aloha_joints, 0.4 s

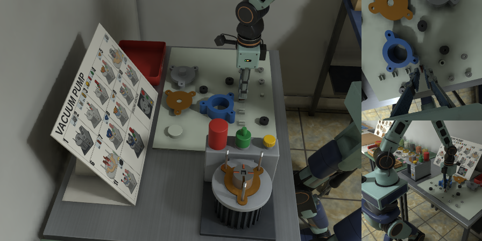R joints 28 29 -9 123 9 29 -33, 353 -235 56, -1 0 -100, -18 -98 0, 16. Torso joints 351. Base. Camera 602 641 873, -4 -68 -73, -100 9 -2
[0.486, 0.504, -0.163, 2.140, 0.154, 0.513, -0.580, 0.12, 0.351, 0.000, 0.000, 0.000]

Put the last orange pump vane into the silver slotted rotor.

[0.488, 0.509, -0.160, 2.143, 0.157, 0.503, -0.581, 0.12, 0.351, 0.000, 0.000, 0.000]
